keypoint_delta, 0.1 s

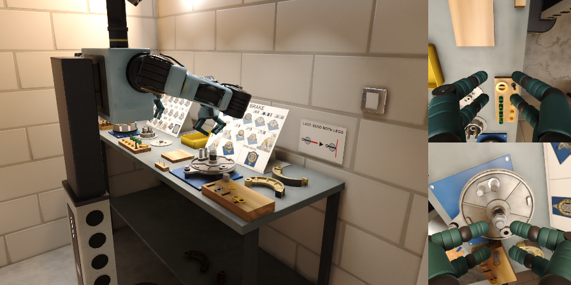R -15 367 1310, 10 99 -7, 94 -7 33, 22, tips 19 -19 109, 19 19 109, -19 19 109, -19 -19 109. L -300 327 1526, -1 100 0, -81 -1 -59, 32, tips 19 24 131, 19 -24 131, -19 -24 131, -19 23 131. Base. Camera 527, 0 29 96, 100 0 0

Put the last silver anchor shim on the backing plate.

R513492468525499489515495522t500500500i500500500m500500500r500500500 L500500500500500500500500500t500501500i500500500m500499500r500501500 B500500500
